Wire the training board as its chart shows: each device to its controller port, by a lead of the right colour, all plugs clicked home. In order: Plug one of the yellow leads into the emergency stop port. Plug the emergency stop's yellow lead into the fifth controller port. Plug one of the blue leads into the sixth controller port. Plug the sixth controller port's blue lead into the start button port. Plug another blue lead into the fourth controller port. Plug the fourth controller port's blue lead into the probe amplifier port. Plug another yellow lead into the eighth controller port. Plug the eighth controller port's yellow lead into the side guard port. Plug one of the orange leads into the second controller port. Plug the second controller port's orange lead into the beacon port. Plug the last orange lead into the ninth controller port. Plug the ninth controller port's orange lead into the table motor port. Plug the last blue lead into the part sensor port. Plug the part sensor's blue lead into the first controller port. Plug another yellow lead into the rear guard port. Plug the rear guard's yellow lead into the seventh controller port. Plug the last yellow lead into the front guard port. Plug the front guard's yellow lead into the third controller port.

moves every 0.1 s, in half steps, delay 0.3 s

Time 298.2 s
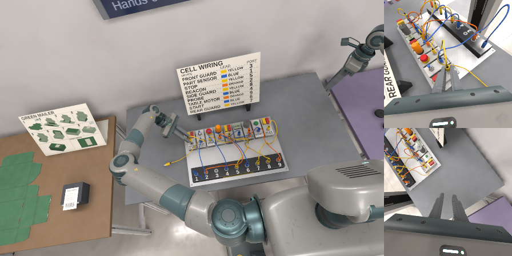C562 R624722406471595496558521579027e696677344 L453769369560577476462500408014e404688305

hold
hold
hold
hold
hold
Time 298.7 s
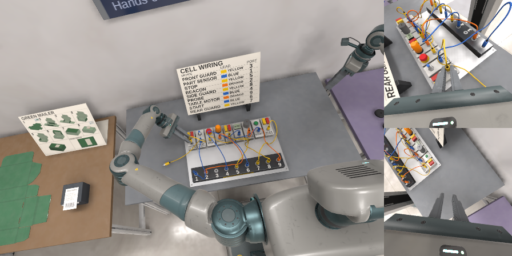C562 R624722406471595496558521579027e696677344 L453770369559577476462500407014e404688305

hold
hold
hold
hold
hold
